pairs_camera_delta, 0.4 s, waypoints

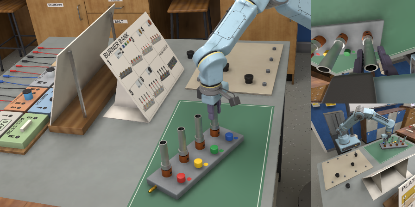R 179 36 1352, 11 85 52, 57 -48 67, 31. Base. Camera 860, -11 -85 -52

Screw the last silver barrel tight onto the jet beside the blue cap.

position x=+6 y=+0 z=-2 rotation rx=-3.0 ry=-22.2 rz=-13.7 | base forward=+0 left=+0 turn_left=+0.0
